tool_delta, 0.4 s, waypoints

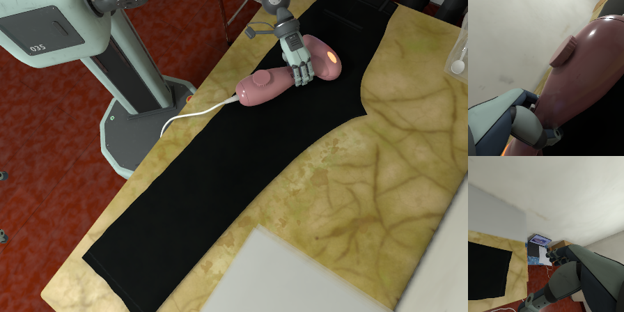R -423 475 105, 0 100 0, 18 0 -98, 81, tips 13 -10 103, 18 89 104, 3 90 105, -11 90 102. L 60 810 496, 13 94 -31, -37 33 87, 25, tips 13 -15 103, 19 -53 105, 4 -52 105, -11 -54 103. Camera 856, -12 93 33, 99 13 0

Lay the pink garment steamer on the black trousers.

R499500500500500500500 L500504512499499500485t502469491i498518492m500510495r501508497
